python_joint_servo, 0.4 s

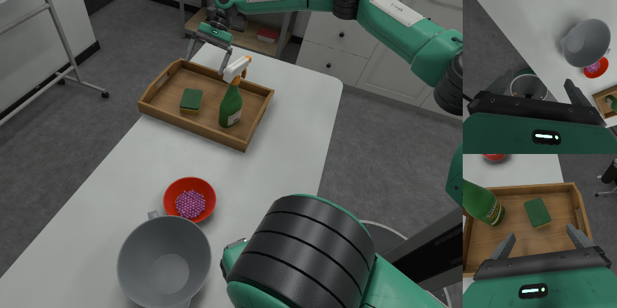R joints 73 92 -92 57 146 -69 79, 468 -788 112, 53 44 -72, 72 -68 12, 110. L joints 99 2 -78 58 -90 105 -124, 685 -41 314, 0 0 -100, 0 -100 0, 110. Torso joints 552. Camera 759 -18 701, -31 -53 -79, -91 39 9
right.servo_j([1.278, 1.606, -1.601, 1.003, 2.557, -1.202, 1.385])
right.gripper.move(0.110)
left.servo_j([1.722, 0.042, -1.353, 1.004, -1.562, 1.839, -2.161])
left.gripper.move(0.110)
torso.move(0.552)

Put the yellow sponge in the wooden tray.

finish()
